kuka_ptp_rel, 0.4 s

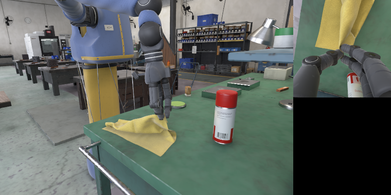R joints 96 34 -118 62 -62 14 8, 1008 -392 950, 14 4 -99, -40 92 -2, 0, tips 0 -9 177, 15 6 179, -15 7 178. Torso joints 788. Camera 1411 -822 1175, -71 64 -28, 67 74 -3

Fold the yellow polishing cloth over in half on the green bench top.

PTP_REL {A1 -1.82, A2 0.63, A3 1.78, A4 -3.30, A5 1.17, A6 -1.66, A7 5.42}
